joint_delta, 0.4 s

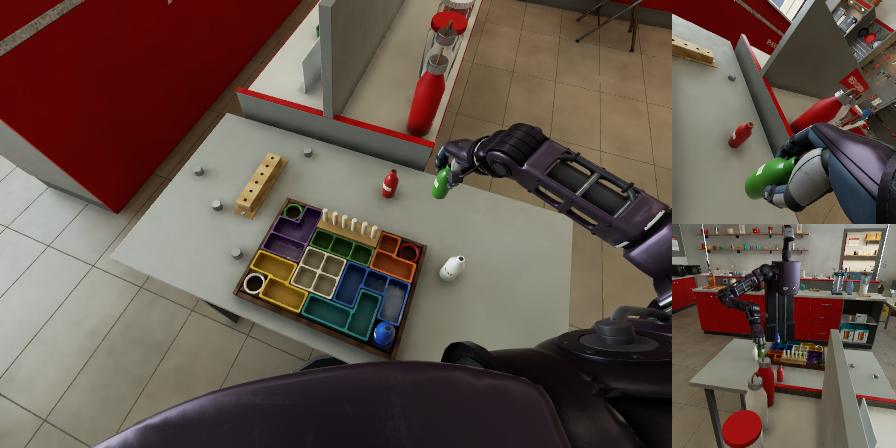R joints 23 65 -37 109 44 -56 34, 479 -303 178, 0 -1 -100, 100 8 0, 29, tips 13 17 105, 20 58 106, 5 58 105, -9 36 47, -18 35 43. Torso joints 847. Base. Camera 115 -14 699, 48 -7 -88, -15 -99 0

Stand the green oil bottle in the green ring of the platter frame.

R606332420505481413398485t502525493i499488497m500489496r500500500l501499501 B500500500
